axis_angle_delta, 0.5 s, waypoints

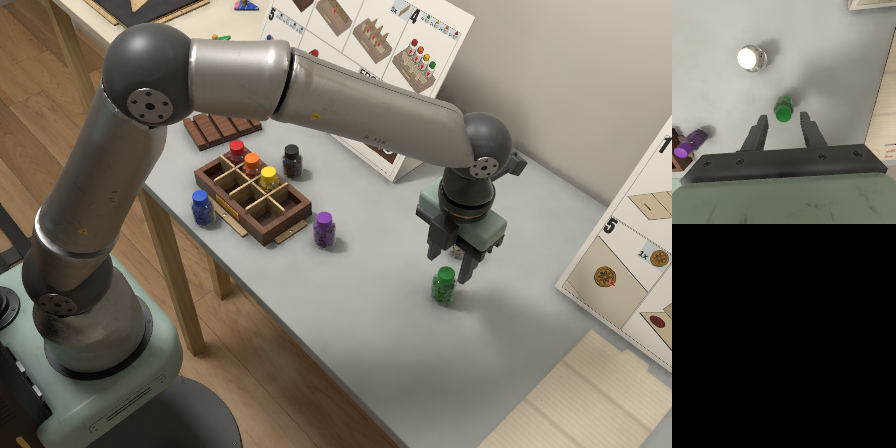R 444 -343 884, 0 0 -100, 0 -100 0, 46. Base. Camera -57 -635 1624, 44 47 -76, 73 -68 1

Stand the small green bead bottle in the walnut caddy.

position: -0.1 0.1 -1.6; gripper: 4.1
base: 0.0 0.0 0.0
